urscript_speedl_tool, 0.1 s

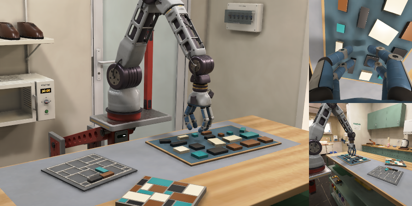R 186 495 1669, -1 100 0, 76 0 -65, 31, tips 18 -24 147, 18 24 147, -18 23 146, -18 -23 147. Camera 570, 1 23 97, 100 -2 0

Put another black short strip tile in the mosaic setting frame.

speedl(in_tool([0.192, 0.004, 0.009, 0.01, 0.01, 0.62]), a=5)
rq_move(192)
set_thumb([0.000, 0.000, 0.000])
set_index([0.000, 0.000, 0.000])
set_middle([0.000, 0.000, 0.000])
set_ring([0.000, 0.000, 0.000])
